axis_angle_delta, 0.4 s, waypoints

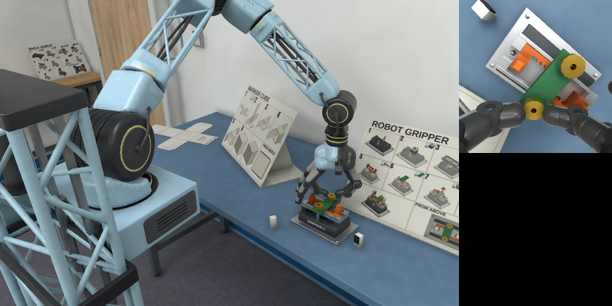R 605 -230 91, -1 2 -100, -47 88 3, 17, tips 0 -23 158, 30 95 176, 0 17 160, -30 95 176. Base. Camera -289 -628 717, 67 60 -44, 64 -77 -6

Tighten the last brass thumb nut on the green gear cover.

position: -0.1 0.1 0.1; rotation: 0.00 0.00 1.00 4.6; gripper: 1.6; thumb: 0.0 -0.1 0.0; index: 0.0 0.0 0.0; middle: 0.0 0.1 0.0; ring: 0.0 0.0 0.0
